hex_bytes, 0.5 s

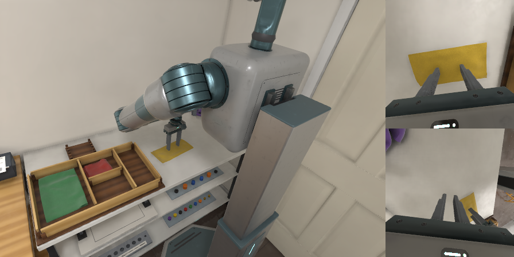R 98 734 1269, -1 93 -37, 21 -36 -91, 22. L -21 832 1019, -1 100 -1, -73 -1 -69, 63. Base. Camera 855, 7 56 83, 99 -12 0

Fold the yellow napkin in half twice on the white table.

800800800800800800D3F8098138607F98087FA875800800800
